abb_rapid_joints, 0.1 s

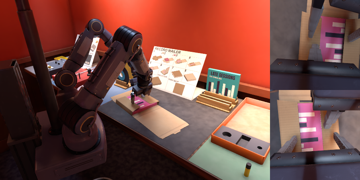R joints -26 52 3 95 3 28 103, 461 108 55, 6 44 -90, 98 16 15, 110. L joints 5 41 -1 96 9 42 87, 499 156 39, 3 -43 -90, -99 -16 5, 0. Torso joints 530. Base. Camera 27 -864 623, 34 83 -43, 91 -41 -6
T_ROB_R: MoveAbsJ [-26.2,51.6,2.7,94.8,3.4,27.5,102.7], vmax, fine, tool0;
T_ROB_R: g_MoveTo 110.0;
T_ROB_L: MoveAbsJ [4.7,41.0,-1.4,96.1,9.5,42.1,86.9], vmax, fine, tool0;
T_ROB_L: g_MoveTo 0.0;
Set_torso [530.3];
Set_base [0.0,0.0,0.0];

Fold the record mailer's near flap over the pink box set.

T_ROB_R: MoveAbsJ [-25.7,52.6,2.9,94.8,3.7,26.7,102.4], vmax, fine, tool0;
T_ROB_R: g_MoveTo 109.6;
T_ROB_L: MoveAbsJ [4.8,41.8,-1.5,96.0,9.4,41.6,86.8], vmax, fine, tool0;
Set_base [0.0,0.1,0.0];
